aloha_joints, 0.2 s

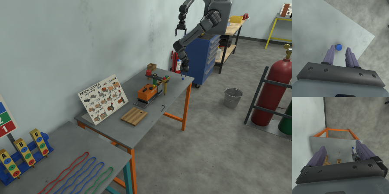R joints -45 132 27 131 -52 5 69, 362 -300 424, 0 0 -100, -100 0 0, 94. L joints 48 10 -119 82 -34 -32 -114, 245 -24 57, 2 -21 -98, -100 -8 0, 36. Torso joints 751. Base. Camera 48 1927 1079, 26 -78 -57, -95 -31 -1
[0.837, 0.175, -2.071, 1.428, -0.592, -0.555, -1.992, 0.38, -0.792, 2.305, 0.468, 2.285, -0.909, 0.091, 1.199, 1.00, 0.751, 0.000, 0.000, 0.000]

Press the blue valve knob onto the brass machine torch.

[0.834, 0.172, -2.074, 1.416, -0.585, -0.549, -1.997, 0.38, -0.792, 2.305, 0.468, 2.285, -0.910, 0.091, 1.199, 1.00, 0.751, 0.000, 0.000, 0.000]
